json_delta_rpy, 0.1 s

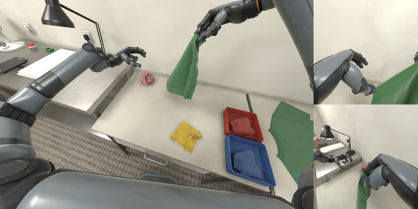R 571 -103 1260, -22 57 -79, 94 34 -1, 0, tips 18 45 121, 24 55 124, 6 46 123, -14 43 56. L 645 146 1126, -9 -96 -27, -97 15 -21, 65, tips 17 -6 124, 27 -87 125, 6 -89 125, -13 -40 67. Base. Head 6 52. Camera 125 8 1419, 61 6 -79, 10 -99 0

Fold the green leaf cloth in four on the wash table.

{"right": {"position": {"x": 0.6, "y": 1.5, "z": 2.9}, "rotation": {"roll": -2.7, "pitch": -2.8, "yaw": 1.0}}, "left": {"position": {"x": -3.2, "y": 0.3, "z": -6.1}, "rotation": {"roll": -2.1, "pitch": 1.1, "yaw": -0.6}, "grip": 0.60, "middle": {"middle_x": 0.0, "middle_y": 1.5, "middle_z": 0.0}}}
